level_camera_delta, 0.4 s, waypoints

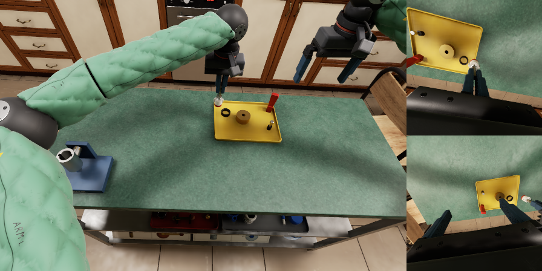R 319 340 438, 0 100 0, -100 0 -5, 110. L 79 468 525, 0 100 0, -100 0 2, 6. Camera 619, 4 81 58, 100 -5 0

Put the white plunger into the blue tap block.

R499500500500500500500 L360467418499500500495
